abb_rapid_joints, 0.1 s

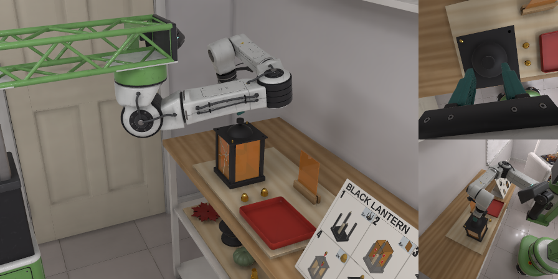R joints 26 97 -81 109 -97 95 87, 748 201 298, 29 -2 -96, -6 -100 0, 46. Torso joints 438. Base. Camera -63 -1166 949, 41 80 -44, 89 -46 -1
MoveAbsJ [25.5,97.0,-81.1,109.2,-97.4,95.2,86.8], vmax, fine, tool0;
g_MoveTo 46.3;
Set_torso [438.5];
Set_base [0.0,0.0,0.0];

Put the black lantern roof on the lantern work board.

MoveAbsJ [25.6,96.9,-81.2,109.1,-97.5,95.1,86.6], vmax, fine, tool0;
g_MoveTo 40.3;
